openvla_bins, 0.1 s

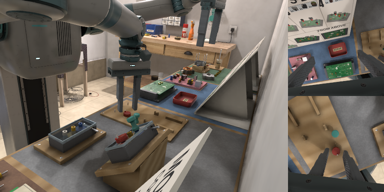R -57 38 695, -8 92 37, -90 9 -42, 42. L 236 -204 762, -8 92 38, -57 27 -78, 128. Camera 342, 8 -92 -38

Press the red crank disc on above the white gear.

127 131 129 128 128 128 83 128 128 128 128 128 128 255
